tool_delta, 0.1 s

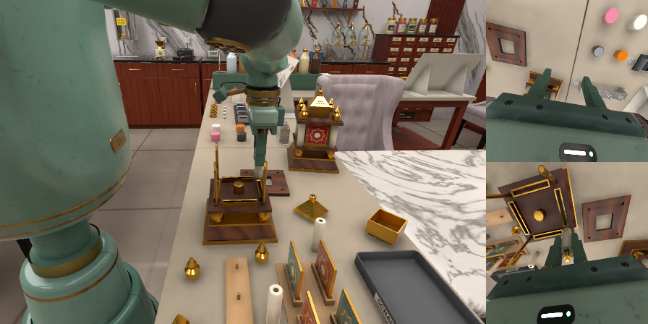R 40 252 531, 0 100 0, -7 0 100, 18. L 35 185 860, 0 100 0, 0 0 100, 59. Base. Camera 386, 1 44 90, 100 -2 0

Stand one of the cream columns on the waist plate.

R500500505500500500495 L500500500 B500500500
